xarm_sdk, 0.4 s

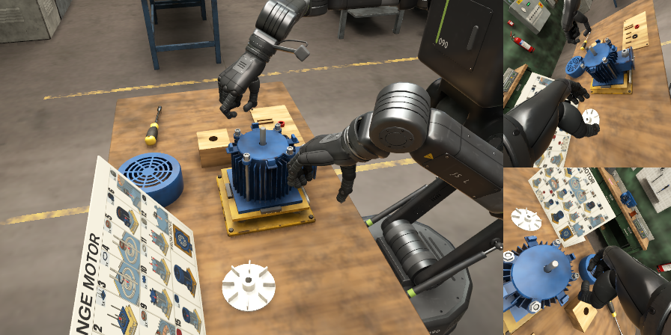R 601 3 234, 7 -9 -99, 86 50 2, 11, tips 17 28 106, 17 66 108, 6 43 74, -10 40 66, -21 39 60. L 498 289 243, 0 0 -100, -57 82 0, 59, tips 15 -10 125, 21 -84 126, 4 -84 125, -13 -85 122, -28 -87 109. Base. Camera 720 756 702, -15 -76 -64, -98 20 -1
right.set_servo_cartesian([600.7, 2.6, 233.5, 179.0, 6.4, 120.1])
right.set_gripper_position(99)
right.move_thumb(17.0, 28.4, 105.9)
right.move_index(17.4, 65.8, 107.9)
right.move_middle(5.8, 43.4, 73.7)
right.move_ring(-9.7, 40.4, 66.3)
right.move_little(-21.0, 39.1, 59.9)
left.set_servo_cartesian([497.6, 289.5, 242.8, -179.8, -0.1, -145.2])
left.set_gripper_position(526)
left.move_thumb(14.9, -9.8, 124.6)
left.move_index(20.8, -84.1, 125.7)
left.move_middle(4.0, -84.2, 125.4)
left.move_ring(-12.7, -85.1, 121.5)
left.move_little(-27.8, -87.2, 108.8)
base.move(0.0, 0.0, 0.0)

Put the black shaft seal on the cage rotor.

right.set_servo_cartesian([540.8, -69.0, 191.8, 179.3, 4.1, 114.6])
right.set_gripper_position(138)
right.move_thumb(17.0, 25.1, 106.1)
right.move_index(17.0, 69.2, 107.9)
right.move_middle(5.7, 43.9, 73.1)
right.move_ring(-9.7, 40.6, 66.1)
right.move_little(-20.7, 39.1, 60.0)
left.set_servo_cartesian([497.2, 288.3, 243.3, -179.8, -0.1, -145.2])
left.set_gripper_position(528)
left.move_thumb(15.0, -9.5, 124.6)
left.move_middle(4.4, -84.2, 125.4)
left.move_ring(-12.8, -85.2, 121.6)
base.move(-0.1, 0.0, 0.0)
